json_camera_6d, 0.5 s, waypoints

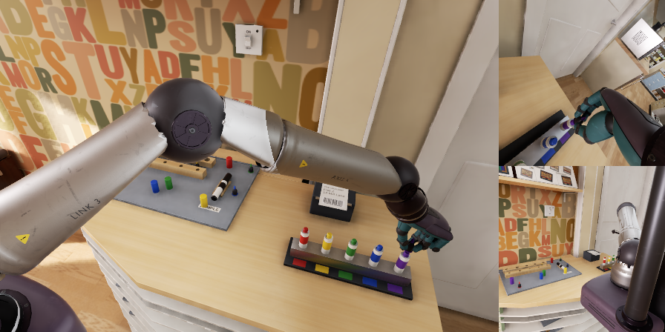R 348 169 632, 0 80 60, 99 -8 11, 7, tips 14 34 124, 23 56 125, 6 56 125, -10 43 55, -22 42 50. Base. Camera 643, 0 -80 -59
{"arm": {"position": [0.348, 0.169, 0.632], "rotation": [-0.140, -0.590, 0.795, 0.990, -0.083, 0.112], "gripper": 0.007, "thumb": [0.014, 0.034, 0.124], "index": [0.023, 0.056, 0.125], "middle": [0.006, 0.056, 0.125], "ring": [-0.010, 0.043, 0.055], "little": [-0.022, 0.042, 0.050]}, "base": [0.000, 0.000, 0.000]}

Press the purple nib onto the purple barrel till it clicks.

{"arm": {"position": [0.349, 0.175, 0.636], "rotation": [-0.140, -0.606, 0.783, 0.990, -0.075, 0.119], "gripper": 0.000, "thumb": [0.015, 0.045, 0.120], "index": [0.022, 0.049, 0.123], "middle": [0.005, 0.051, 0.123], "ring": [-0.010, 0.044, 0.055], "little": [-0.022, 0.042, 0.050]}, "base": [0.000, 0.000, 0.000]}
